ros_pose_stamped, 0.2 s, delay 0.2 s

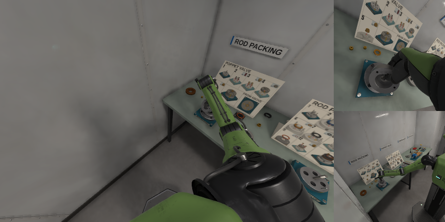R 488 -546 143, 0 0 -100, -11 -99 0, 9, tips 16 36 123, 22 60 125, 4 59 125, -12 59 122. Base. Head -26 49. Camera 122 -36 684, 59 -29 -75, -44 -90 0
pose: {position: {x: 0.4876, y: -0.5461, z: 0.1426}, orientation: {x: -0.999, y: 0.053, z: 0.001, w: 0.002}}
gripper: {position: 0.0086}
thumb: {thumb_x: 0.0157, thumb_y: 0.0357, thumb_z: 0.1230}
index: {index_x: 0.0216, index_y: 0.0596, index_z: 0.1253}
middle: {middle_x: 0.0036, middle_y: 0.0592, middle_z: 0.1245}
ring: {ring_x: -0.0124, ring_y: 0.0592, ring_z: 0.1216}
base: {forward: 0.0000, left: 0.0000, turn_left: 0.000}
head: {pan: -0.451, tilt: 0.849}

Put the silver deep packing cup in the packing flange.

pose: {position: {x: 0.5110, y: -0.5220, z: 0.1451}, orientation: {x: -0.999, y: -0.034, z: 0.001, w: 0.008}}
gripper: {position: 0.0001}
thumb: {thumb_x: 0.0147, thumb_y: 0.0617, thumb_z: 0.1120}
index: {index_x: 0.0201, index_y: 0.0407, index_z: 0.1174}
middle: {middle_x: 0.0041, middle_y: 0.0518, middle_z: 0.1209}
ring: {ring_x: -0.0117, ring_y: 0.0533, ring_z: 0.1195}
